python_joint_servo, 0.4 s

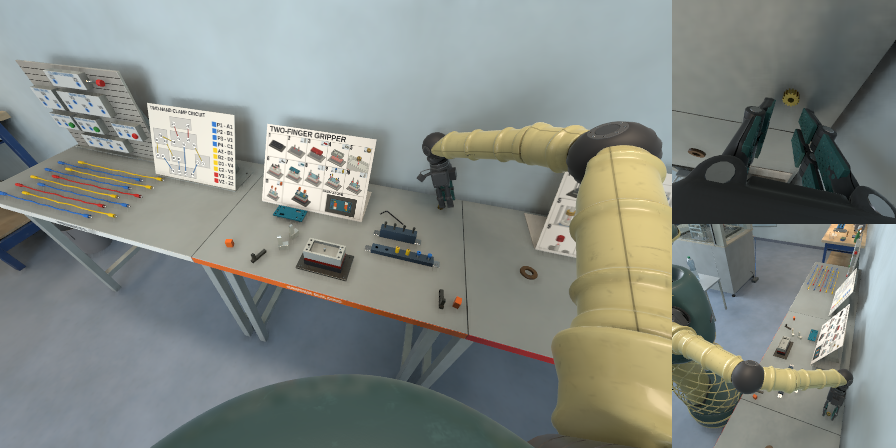R joints 102 39 48 66 98 83 -37, 862 -518 48, -21 -37 -90, 86 -50 0, 34. Torso joints 704. Base. Head -6 45. Camera 131 -9 705, 70 -7 -71, -11 -99 0
arm.servo_j([1.772, 0.687, 0.836, 1.152, 1.702, 1.440, -0.649])
arm.gripper.move(0.034)
torso.move(0.704)
base.move(0.000, 0.000, 0.000)
head.move(-0.106, 0.790)

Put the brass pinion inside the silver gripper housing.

arm.servo_j([1.746, 0.677, 0.835, 1.137, 1.700, 1.420, -0.650])
